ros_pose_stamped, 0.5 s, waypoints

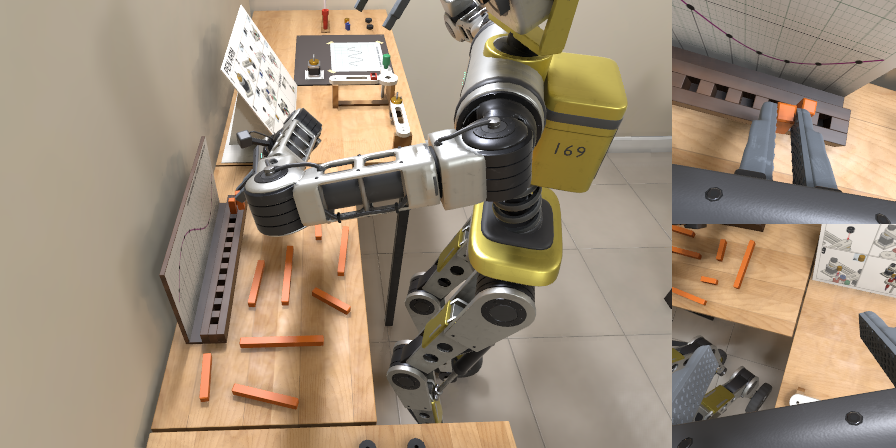R 335 -279 377, 41 41 -82, 71 -70 1, 110. L 523 82 107, 62 22 -75, 38 -93 4, 13. Base. Camera 101 781 769, 21 -69 -69, -96 -29 0
right_pose: {position: {x: 0.3350, y: -0.2792, z: 0.3770}, orientation: {x: -0.880, y: -0.368, z: -0.279, w: 0.114}}
right_gripper: {position: 0.1100}
left_pose: {position: {x: 0.5229, y: 0.0821, z: 0.1072}, orientation: {x: -0.918, y: -0.187, z: -0.347, w: 0.048}}
left_gripper: {position: 0.0130}
base: {forward: 0.0000, left: 0.0000, turn_left: 0.000}

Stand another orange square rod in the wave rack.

right_pose: {position: {x: 0.3353, y: -0.2791, z: 0.3778}, orientation: {x: -0.880, y: -0.368, z: -0.279, w: 0.114}}
left_pose: {position: {x: 0.5409, y: 0.0917, z: 0.0872}, orientation: {x: -0.911, y: -0.154, z: -0.377, w: 0.065}}
left_gripper: {position: 0.0000}
